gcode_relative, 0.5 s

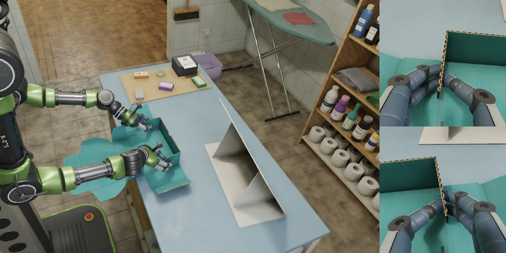R 518 -123 37, 75 -1 -66, -1 -100 0, 0, tips 0 -5 143, 12 7 146, -12 9 148. L 518 111 36, 75 0 -66, 0 -100 0, 0, tips 0 3 144, 12 -9 146, -12 -10 147. Base. Camera 204 -879 1025, 34 64 -69, 91 -42 6

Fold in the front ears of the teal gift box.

T1 G91 G1 X1.2 Y0.0 Z-0.8 A0.0 B0.0 C0.0 S6.6
T1 M100 (thumb) 0.0 -25.3 11.3
T1 M100 (index) 0.0 24.1 8.5
T1 M100 (middle) 0.0 25.4 9.3
T2 G91 G1 X1.4 Y0.5 Z-1.3 A0.0 B0.0 C0.0 S6.7
T2 M100 (thumb) 0.0 27.5 11.9
T2 M100 (index) 0.0 -24.2 8.0
T2 M100 (middle) 0.0 -24.3 8.4
